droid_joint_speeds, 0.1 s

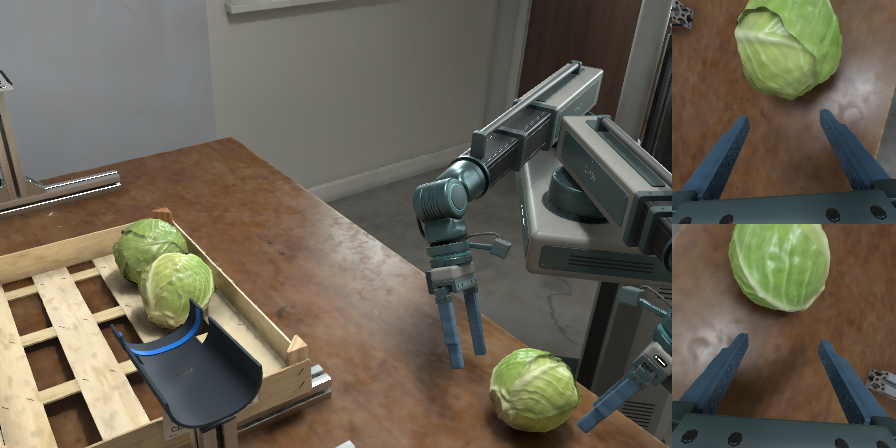R joints -66 123 129 29 -71 82, 248 542 75, -28 48 -83, 41 84 35, 80. L joints 104 14 32 32 -92 46, 72 628 71, 53 9 -84, -41 -84 -35, 80. Torso joints 544. Camera 309 1359 752, 15 -85 -50, -98 -19 1

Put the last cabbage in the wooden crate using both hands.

[0.02, -0.004, -0.003, 0.10, 0.03, -0.05, 0.00, 0.04, 0.000, 0.000, 0.09, -0.03, -0.03, 0.00, -0.039]
